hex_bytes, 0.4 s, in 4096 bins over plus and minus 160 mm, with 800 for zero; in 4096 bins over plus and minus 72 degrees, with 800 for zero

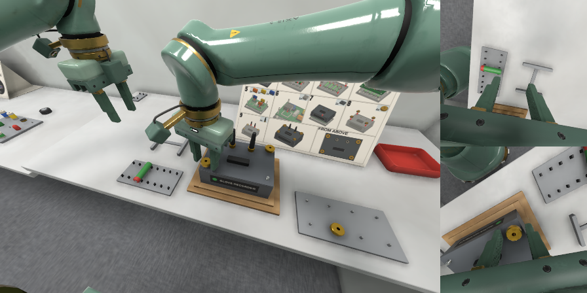R -34 270 227, -1 100 -1, -85 0 52, 39. L -242 195 321, 0 100 0, 27 0 96, 45. Base. Camera 1187, 0 70 71, 100 0 0

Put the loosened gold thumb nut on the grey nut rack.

8028007F77FD800AF9A56800800800800800800980800800800
